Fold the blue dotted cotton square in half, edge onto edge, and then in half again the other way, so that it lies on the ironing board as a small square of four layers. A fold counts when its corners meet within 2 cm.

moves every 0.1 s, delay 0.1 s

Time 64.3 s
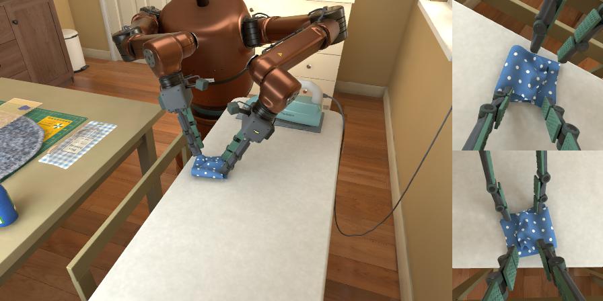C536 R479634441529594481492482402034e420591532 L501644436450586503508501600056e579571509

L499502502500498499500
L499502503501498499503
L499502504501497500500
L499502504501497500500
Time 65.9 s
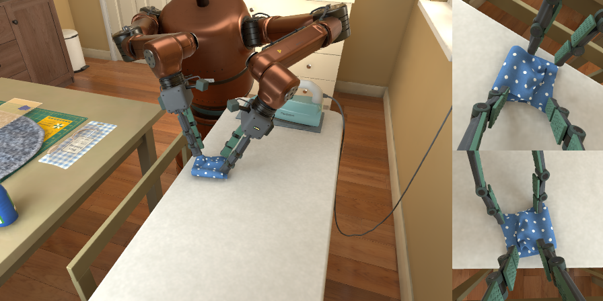C536 R479634441529594481492483402034e420591532 L501643438450587500502501600067e582570511

L498483499500501491483
R500501499499499499500 L496485498500502486500
R500501499499499498500 L495486498500502484475
R500501499 L494490498500503483500
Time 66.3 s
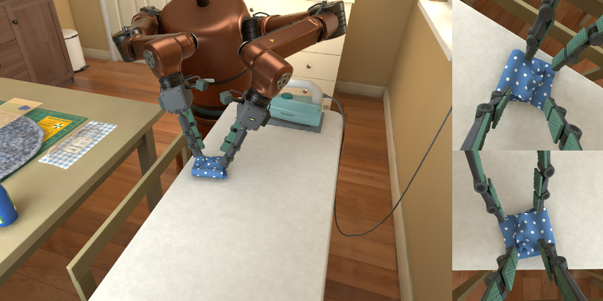C536 R479634440531593480492482402037e420591532 L500637437460592501504501600056e578567510

R500501499499500498500 L494494498499503483484e469488488
R501501499 L494499498500502485500e471490491
L495500499500502488500e474490492
L496501500500501492500e483494495
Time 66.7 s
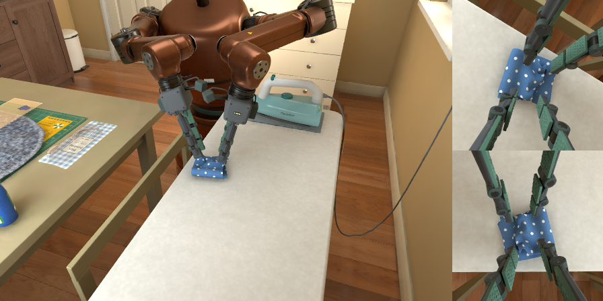C536 R480635440533592479492481402037e419593532 L498636436478597502507500600036e568563506

Le492497498
hold
hold
R500500500
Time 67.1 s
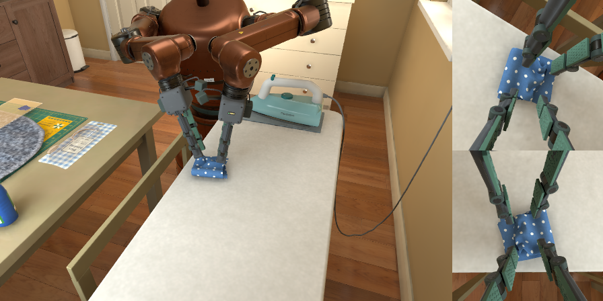C536 R480636440533592479492481402037e419593532 L497636436483599502508499600036e564562505

hold
hold
L500502499
L501505498499501500500
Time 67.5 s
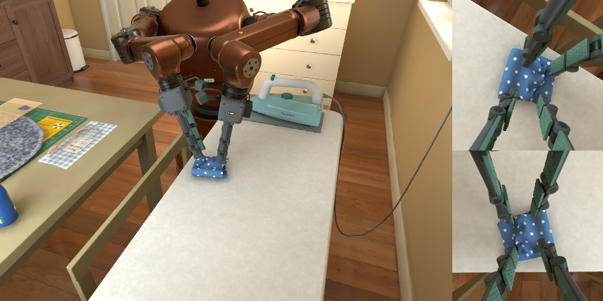C536 R480635440533592479492481402037e419593532 L497636436483599502508500600036e564562505

L501511498
L500515499
L500518500500500500500
L500515501500500500491
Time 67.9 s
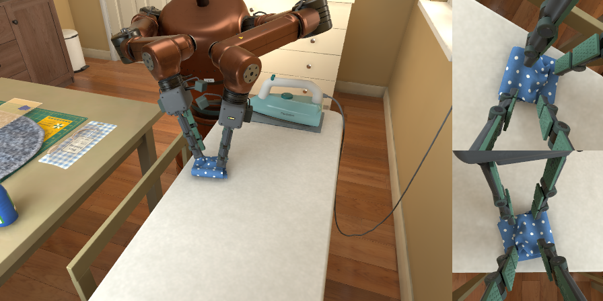C536 R480635440533592479492481402037e419593532 L498640435483599501508500600036e564563504

L500509503
L500504505500500500484
L500501506
L500500505500500500490
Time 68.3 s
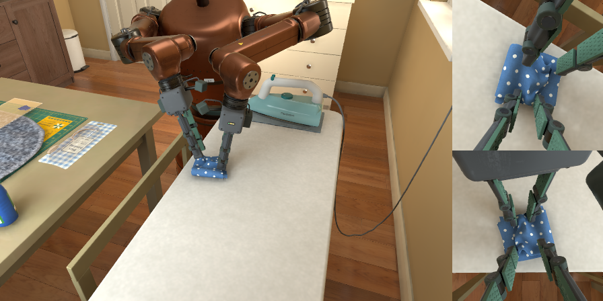C536 R480635440533592479492481402037e419593532 L498643436483599501508500600020e565565504

L500497504500500500497
L500495503500500500494
L500495503
L500497503
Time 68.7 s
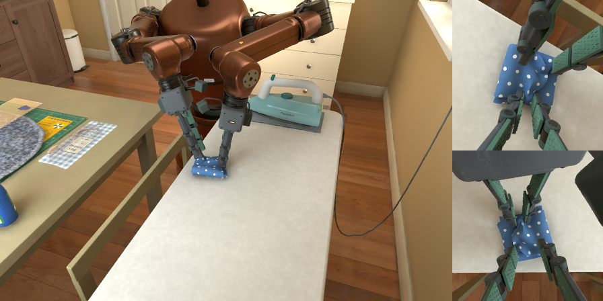C536 R480635440533592479492481402037e419593532 L498643437483598501508500600013e566564504

hold
hold
hold
L500499501500500500494
L500499501500500500494
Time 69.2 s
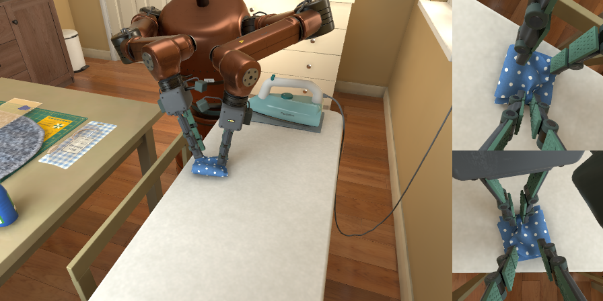C536 R480635440533592479492481402037e419593532 L498642438483599501508500600011e566564505

L500499501500500500495
hold
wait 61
L501498501503500500500
L501496503506500500500
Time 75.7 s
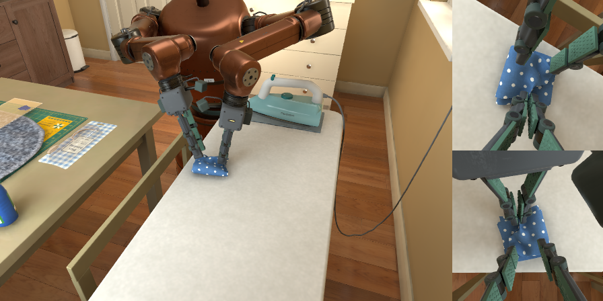C536 R480635440533592479492481402037e419593532 L498642438483598502508500600004e566564505

L502496505510500499500
L502498508512500499500
L502500510513500499500
L502501510512500499500e483504492
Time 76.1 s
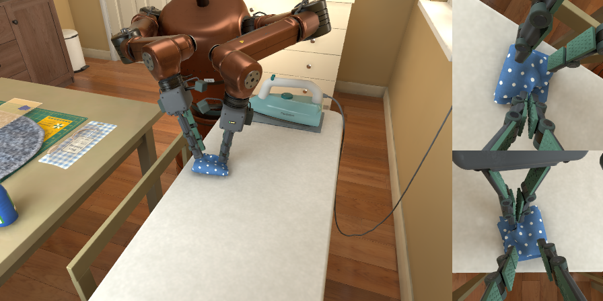C536 R480635440533592479492481402037e419593532 L498641439484598511508491599004e563565503

L501502508508500499500
L500503504
L499503501499500500500
L500502499496500500500
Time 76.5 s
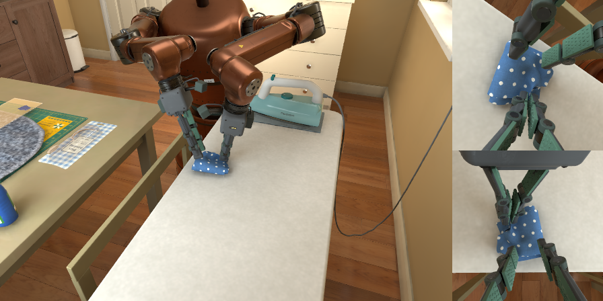C536 R480635440533592479492481402037e418593532 L499642442484596521508480598004e559566501

L500503498493500501500
L500502497491500501500
L500502498489500501500
L500501499488500501500
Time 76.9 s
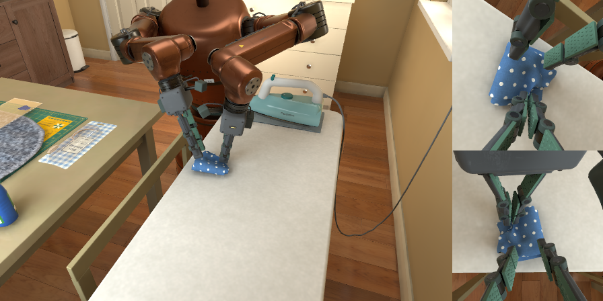C536 R480635440533592479492481402037e418593532 L499643441484598515508486599004e562566502

L500502501490500501500
L500501501492500501500
L500501501
hold
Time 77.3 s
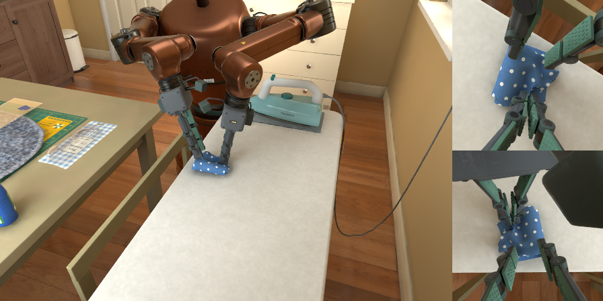C536 R480635440533592479492481402037e419593532 L499644441483598503508498600004e568564506

L500500500499500500500
L500500500
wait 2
L500501500
L500502500
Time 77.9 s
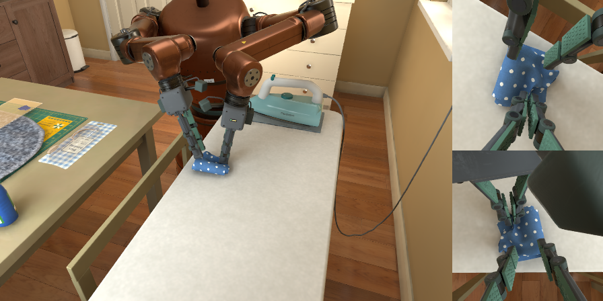C536 R480635440533592479492481402037e419593532 L499644441482598501508500600004e569564506

hold
hold
L500501501500500500505
L500500502
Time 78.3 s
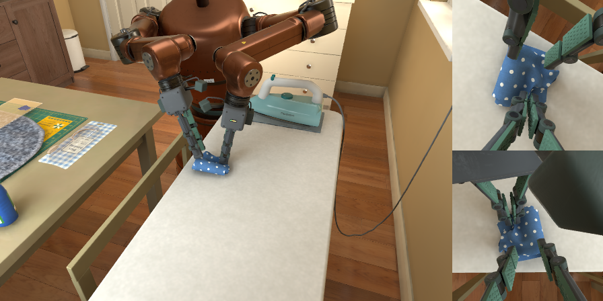C536 R480635440533592479492481402037e418593532 L499644441482598501508500600004e569564506

L500500503500500500507
L500500504
L500501505500500500506
L500503505
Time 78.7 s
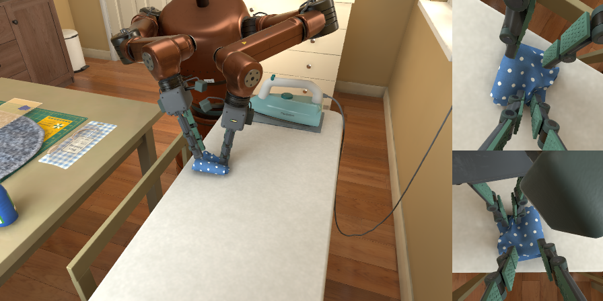C536 R480635440533592479492481402037e418593532 L499644442482598501508500600014e570564506

L500504504500500500506
L500504504
L500504504500500500507
L500504505
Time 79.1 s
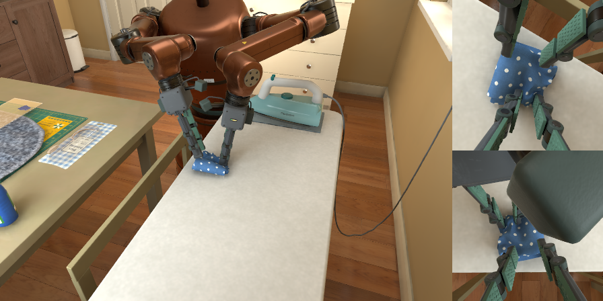C536 R480635440533592479492481402037e418593532 L499645443482598500508501600023e571564507

L500504505501500500505
hold
L500504503
hold
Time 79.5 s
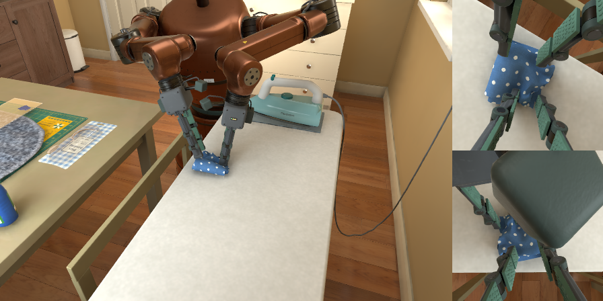C536 R480635440533592479492481402037e419593532 L499645444482598500508501600031e572564507

hold
R500498496498500501492 L500504502
R500496493496501503480
R501496489493501504500
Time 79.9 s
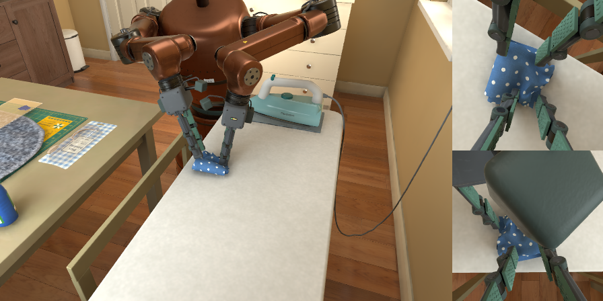C536 R480635439532592478492480402035e419593532 L499645444482598500508501600031e572564507

R501497487492501505475
R501502486491501505500
R501505486491501505490
R501508488492501504500
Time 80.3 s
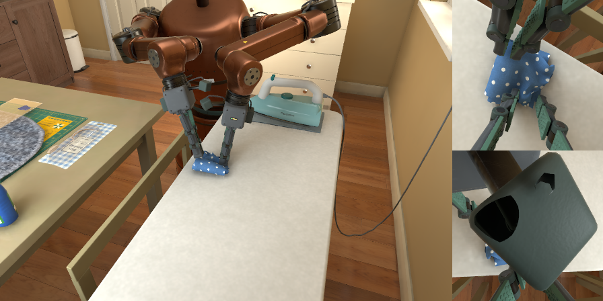C536 R480634435526592470492471405003e420592532 L499645444482598500508501600031e572564507

R501510490494501503500
R501511491
R500512492
R499512492
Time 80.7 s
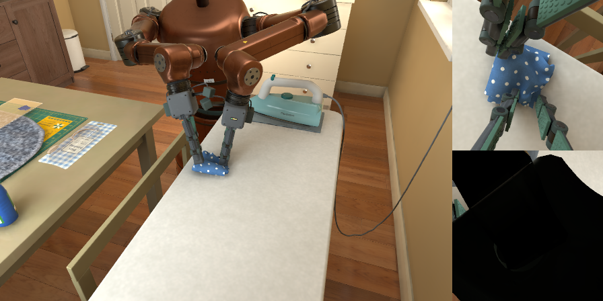C536 R480638432523590464493464407002e421595532 L499645444482598500508501600031e572564507

R499511492
R500510494
R500508495
R499505496
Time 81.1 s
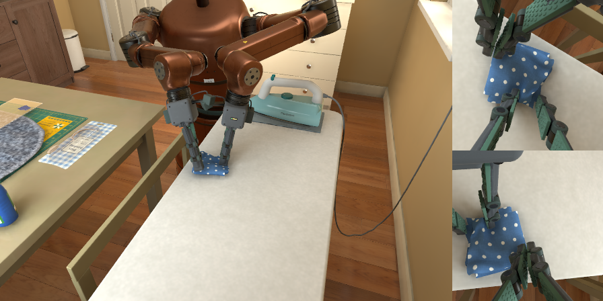C536 R480642429523590464493464407002e425596532 L499645444482598500508501600031e572564507

hold
hold
hold
hold
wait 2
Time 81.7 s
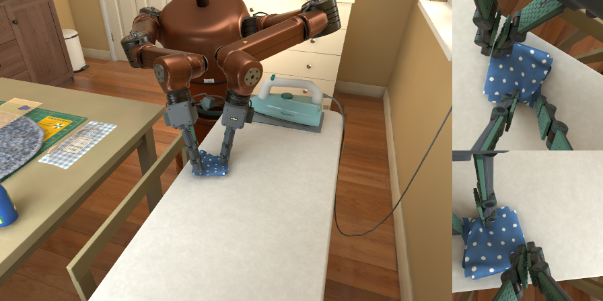C536 R480643428523590463493464407002e426596532 L499645444482598500508501600031e572564507

hold
hold
R500501500
R500502500
R500503500
R500504500
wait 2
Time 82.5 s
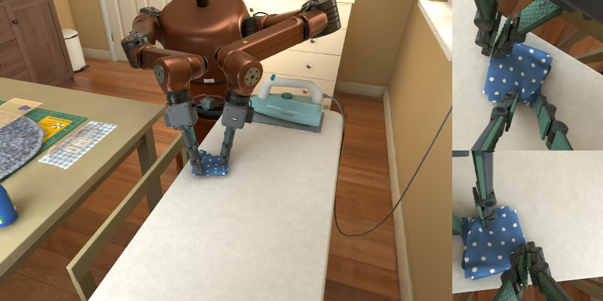C536 R480643428523590463492464407002e426597532 L499645444482598500508501600031e572564507

R499501500
hold
hold
R500501500
hold
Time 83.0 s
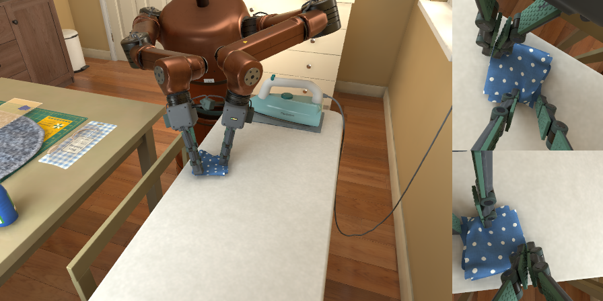C536 R480644428523590463493464407002e426597532 L499645444482598500508501600031e572564507

hold
L500498501
L500497502502500499500
L500497503502500499500
L500498504
L500499506
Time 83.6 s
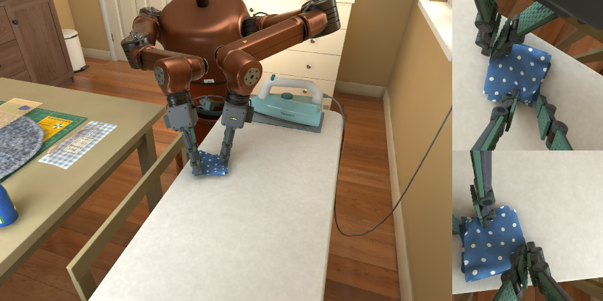C536 R480644428523590464492464407002e426597532 L499644444483598502508500600031e572564507

L500500507
L500501507
L500501506
L500501504
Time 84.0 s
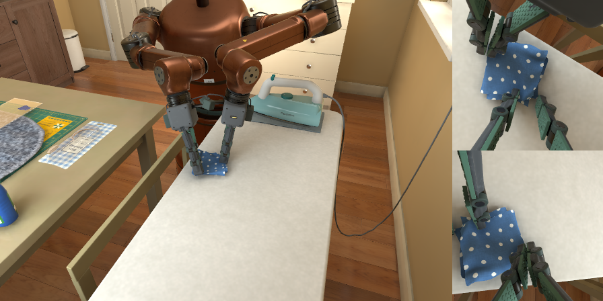C536 R480644428523590464492464407002e426597532 L499644446483599502508499600031e573564508

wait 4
L500501501
L500502501
L500503501
L500504501
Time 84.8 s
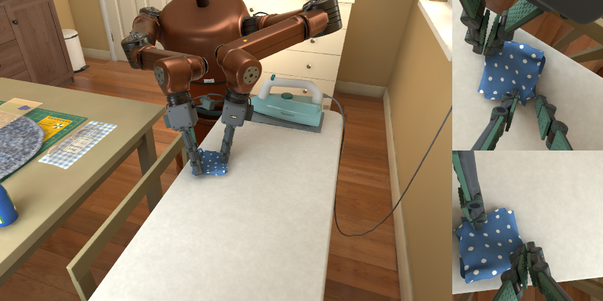C536 R480644428523590464493464407002e426597532 L499645447483598502508500600031e573564508

hold
hold
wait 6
L500499500
hold
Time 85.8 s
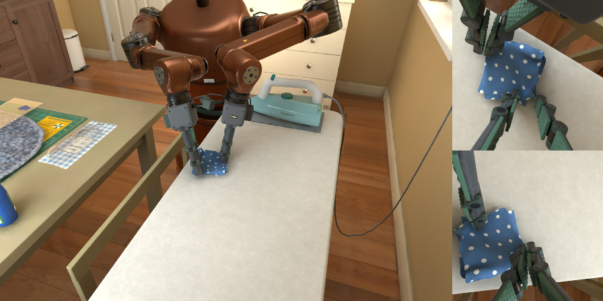C536 R480644428523590463493464407002e426597532 L499645447483599501508500600031e573564508

L501498499
L502498499501500500503
L503498497
L504498496500500500507
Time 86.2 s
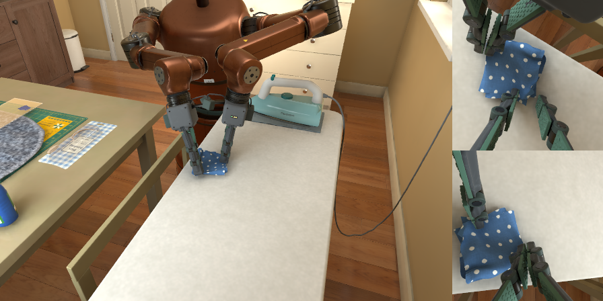C536 R480644428523590464492464407002e426597532 L500644447483598502508499600034e573564508

L503495496
L502491497500500500507
L501486499
L500483500
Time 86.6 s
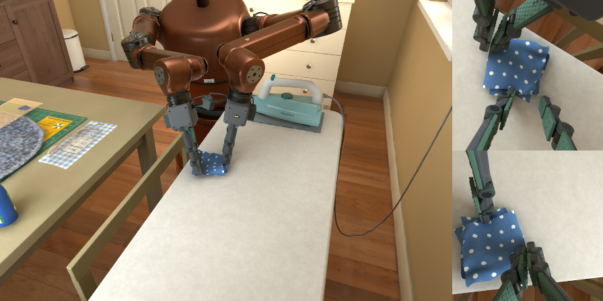C536 R480644428523590464492464407002e426597532 L501643445483598502508499600045e573564508

L500486500
L500492500
hold
hold
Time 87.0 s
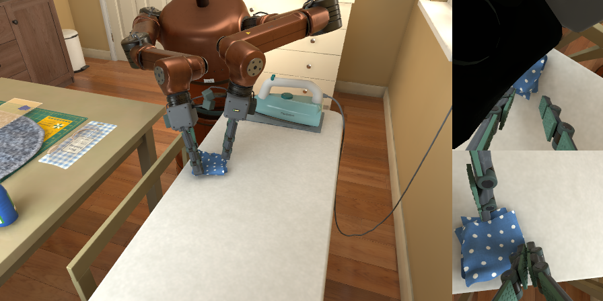C536 R480644428523590464493464407002e426597532 L501639445483598502508499600045e573563508

hold
R499493501501500499500 L500499501
R498486501503500498500 L500499501500499499497
R497480503505499496500 L500499502500496498500
R496478505507499494506 L500498502501491497500
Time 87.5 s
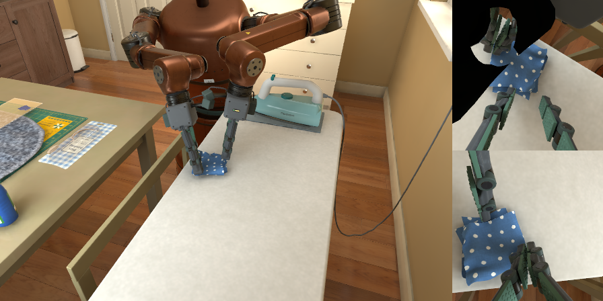C536 R480643428524590465492466406002e427596532 L501639445483599503508499600045e573563508

R494479509508499493500 L500499503502486496500
R494480511509498493510 L500499503502482496500e494492500
R494483515510498493500e527475508 L500500504502480495500
R495485518510498493509e519479506 L500500505502478494500
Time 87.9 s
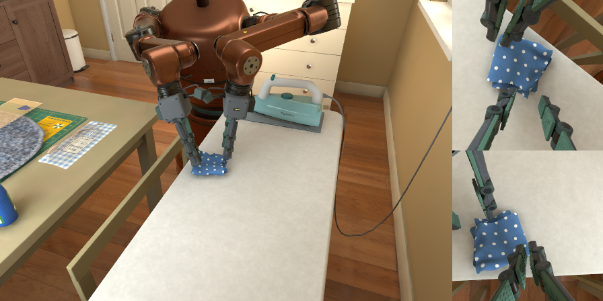C536 R478636430531591473491474404010e432589533 L501639446487599502494497600042e572562508

R496490520510499493500e492493500 L501501505502478494500
R495494520509499493509e471506494 L500502505502478494500
R495498520507499495500e450519492 L500502505501479495500
R497499521504499497507 L500501504501480495500
